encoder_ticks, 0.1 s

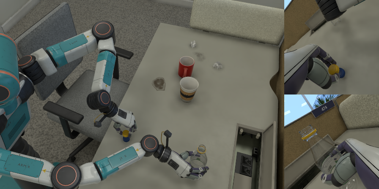R joints 84 -3 -80 48 -3 -54 160, 839 104 100, 76 55 -34, 59 -81 0, 49, tips 15 12 123, 21 75 123, 4 77 122, -12 78 120, -28 76 108. L joints 116 53 -114 133 51 -78 98, 500 169 52, 0 0 -100, -98 -21 0, 23, tips 16 -27 122, 24 -65 123, 6 -66 123, -8 -29 64, -17 -31 56. Torso joints 230. Camera 772 -474 1106, -20 63 -75, 95 31 1
3001,2009,1143,2595,2017,1435,3863,49,15,12,123,21,75,123,4,77,122,-12,78,120,-28,76,108,3371,2655,756,3559,2633,1156,3168,23,16,-27,122,24,-65,123,6,-66,123,-8,-29,64,-17,-31,56,230

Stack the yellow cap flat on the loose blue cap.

3001,2008,1143,2595,2017,1435,3864,34,13,33,118,21,57,120,4,76,121,-12,73,120,-28,72,108,3367,2655,754,3557,2628,1157,3169,8,18,-49,114,22,-52,120,6,-56,119,-8,-29,62,-17,-31,57,230
